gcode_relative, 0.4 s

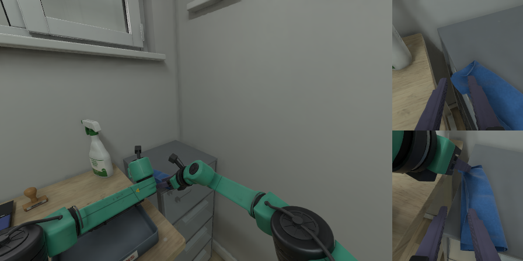R 662 139 904, 45 71 -54, 84 -54 0, 34. L 736 259 906, 73 37 -58, 45 -89 0, 34. Camera 148 -1 1324, 94 -2 -34, -2 -100 0

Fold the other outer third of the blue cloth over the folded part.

T1 G91 G1 X-3.2 Y0.3 Z27.8 A-0.1 B0.0 C-0.1 S54.0
T2 G91 G1 X-1.9 Y0.5 Z27.9 A0.0 B0.0 C0.0 S53.6
